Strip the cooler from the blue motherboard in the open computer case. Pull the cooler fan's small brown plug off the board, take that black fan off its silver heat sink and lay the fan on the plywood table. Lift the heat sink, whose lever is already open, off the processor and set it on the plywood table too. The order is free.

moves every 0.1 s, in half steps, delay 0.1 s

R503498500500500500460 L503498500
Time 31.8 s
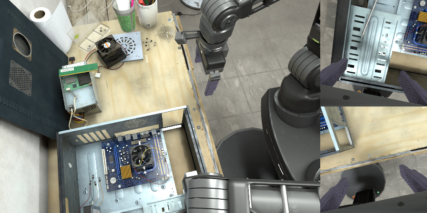C566 R530668350500600500482500598110e608593381 L517668255500600500482500598110e601595251

R497500485500500500460
R488500464499500502460
R476500440
R468500418500500503460
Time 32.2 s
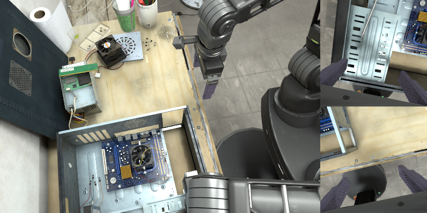C566 R527669343500600500482500598096e603593379 L517668255500600500482500598110e601595251

R464502404499498504460
R464502402499498504460
R464502402499500504460
R464502402499500504460
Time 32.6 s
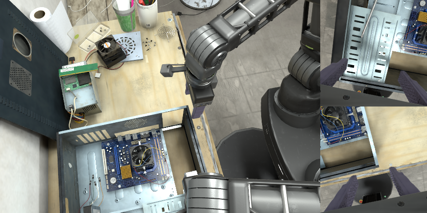C566 R518669321498600500482500598060e588595371 L517668255500600500482500598110e601595251

R462512403499498504460
R464526407497498503466
R469548427
R476574453500500500500
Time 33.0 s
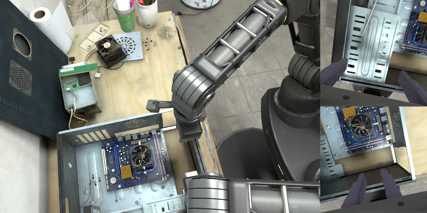C566 R510676302497600500481500598024e575600359 L517668255500600500482500598110e602595251

R481592472500500497500
R485598483500498497500
R489586491500500497500
R494564495
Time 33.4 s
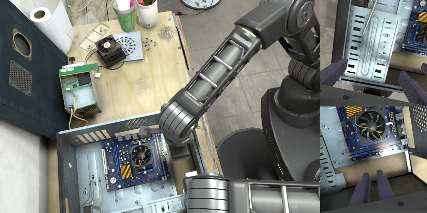C566 R506696297500600500480500598017e566606353 L517668255500600500482500598110e602595251

R498536499
R502512501
hold
hold
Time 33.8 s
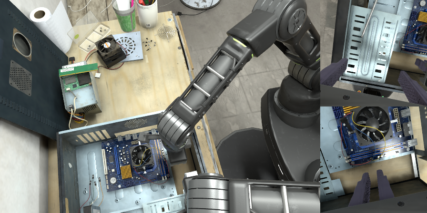C566 R506701297500600500481500598017e564607352 L517668255500600500482500598110e602595251

hold
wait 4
R487500497500498500500
R474506494
R475526496
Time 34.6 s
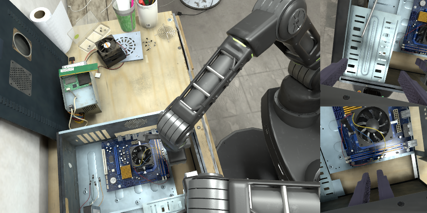C566 R503701296500600500480500598017e562609351 L517668255500600500482500598110e602595251

R484542497500498500500
R493540499
R497530500
R502524501
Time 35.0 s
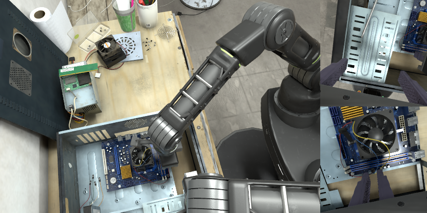C566 R500709296500600500479500598017e559613349 L517668255500600500482500598110e602595251

R502522501500500500493
R502514501
hold
R502500501
